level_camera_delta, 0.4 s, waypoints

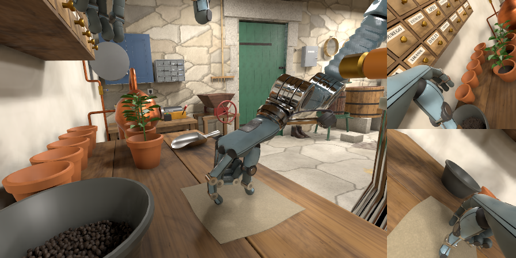R 70 212 353, 0 100 0, -91 0 -40, 29, tips 16 52 128, 16 125 127, 7 69 82, -9 63 71, -20 61 63. L -47 -79 264, 0 100 0, 91 0 -42, 108, tips 16 -23 126, 25 -155 127, 6 -155 127, -11 -156 122, -28 -156 103. Camera 228, -1 22 98, 100 5 0

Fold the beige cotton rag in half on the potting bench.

R518505519500504500498t500502500i500500500m500500499r500500500l501500500 L500500500
